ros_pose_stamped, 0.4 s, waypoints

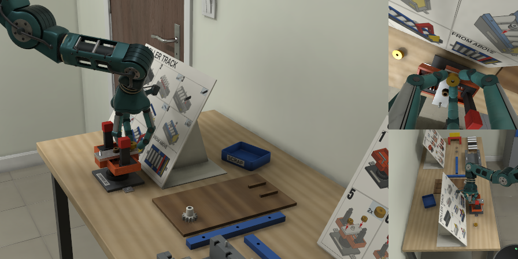R 308 -398 93, 0 0 -100, -53 -85 0, 26, tips 0 -21 153, 19 11 152, -18 10 152. Base. Camera -606 -1254 646, 75 54 -38, 59 -81 1
pose: {position: {x: 0.3079, y: -0.3985, z: 0.0928}, orientation: {x: 0.961, y: -0.276, z: -0.001, w: 0.001}}
gripper: {position: 0.0257}
thumb: {thumb_x: 0.0000, thumb_y: -0.0211, thumb_z: 0.1526}
index: {index_x: 0.0185, index_y: 0.0107, index_z: 0.1525}
middle: {middle_x: -0.0181, middle_y: 0.0105, middle_z: 0.1525}
base: {forward: 0.0000, left: 0.0000, turn_left: 0.000}

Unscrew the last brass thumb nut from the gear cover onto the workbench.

pose: {position: {x: 0.3072, y: -0.3976, z: 0.0930}, orientation: {x: 0.750, y: -0.661, z: -0.003, w: 0.001}}
gripper: {position: 0.0329}
thumb: {thumb_x: 0.0000, thumb_y: -0.0243, thumb_z: 0.1526}
index: {index_x: 0.0216, index_y: 0.0122, index_z: 0.1525}
middle: {middle_x: -0.0215, middle_y: 0.0121, middle_z: 0.1525}
base: {forward: 0.0001, left: 0.0000, turn_left: 0.000}
